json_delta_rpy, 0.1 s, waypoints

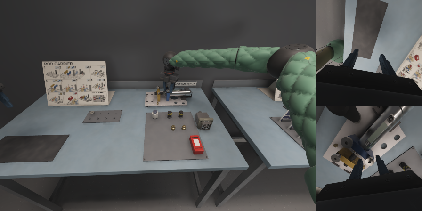R 883 -68 98, 0 0 -100, -49 -87 0, 38. L 527 638 215, 0 0 -100, 100 6 0, 62. Base. Head 0 38. Camera 148 5 539, 79 0 -62, 0 -100 0

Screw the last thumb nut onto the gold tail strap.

{"right": {"position": {"x": 0.4, "y": 0.1, "z": 3.6}, "rotation": {"roll": 0.0, "pitch": 0.0, "yaw": 0.5}}, "left": {"position": {"x": 0.0, "y": 0.4, "z": -0.1}, "rotation": {"roll": 0.1, "pitch": -0.1, "yaw": -0.5}}, "base": {"forward": -0.2, "left": -0.1, "turn_left": 0.0}, "head": {"pan": -0.2, "tilt": -0.1}}
